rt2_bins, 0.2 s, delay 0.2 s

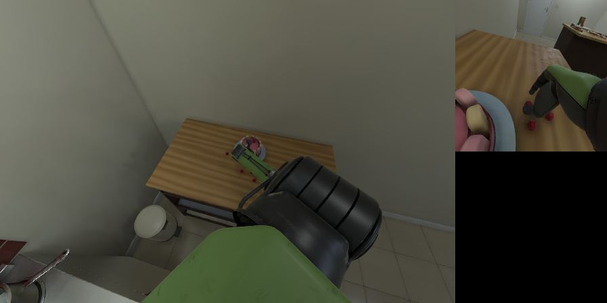R 276 -474 920, 5 -31 -95, -97 -24 2, 18, tips 15 24 124, 15 69 126, 7 44 68, -10 41 61. Base. Camera 103 -51 1689, 42 -39 -82, -68 -73 0

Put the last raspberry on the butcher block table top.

0 149 116 154 120 117 142 199 128 128 128 128 128 128 128 128 129 128 128 129 128 128 128
